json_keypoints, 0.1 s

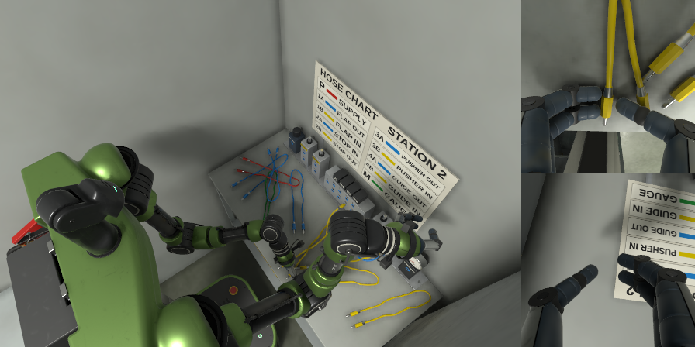R 644 -297 492, 82 0 -57, -15 97 -21, 24, tips 0 -21 145, 12 20 147, -12 20 147. L 388 -55 1, 0 0 -100, -7 -100 0, 15, tips 0 17 129, 12 -15 131, -12 -15 131. Base. Camera 212 -380 1277, 22 48 -85, 83 -54 -10
{"right": {"points": [546.1, -296.7, 560.8, 647.7, -317.6, 496.6, 641.2, -275.5, 487.3], "thumb": [0.0, -21.0, 145.5], "index": [11.5, 19.9, 147.0], "middle": [-11.5, 19.6, 146.9]}, "left": {"points": [387.7, -55.7, 120.5, 387.0, -73.0, 0.5, 389.3, -38.0, 0.6], "thumb": [0.0, 16.9, 129.0], "index": [11.5, -15.4, 130.7], "middle": [-11.5, -15.2, 130.7]}, "base": [0.0, 0.0, 0.000]}

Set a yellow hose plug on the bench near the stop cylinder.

{"right": {"points": [546.1, -296.7, 560.8, 647.7, -317.6, 496.6, 641.1, -275.3, 487.3], "thumb": [0.0, -20.9, 145.4], "index": [11.5, 19.5, 147.0], "middle": [-11.5, 19.7, 146.9]}, "left": {"points": [387.5, -55.4, 120.1, 387.1, -68.8, 0.0, 388.8, -41.7, 0.1], "thumb": [0.0, 12.9, 130.0], "index": [11.5, -10.4, 130.7], "middle": [-11.5, -10.2, 130.7]}, "base": [-0.1, 0.0, 0.000]}
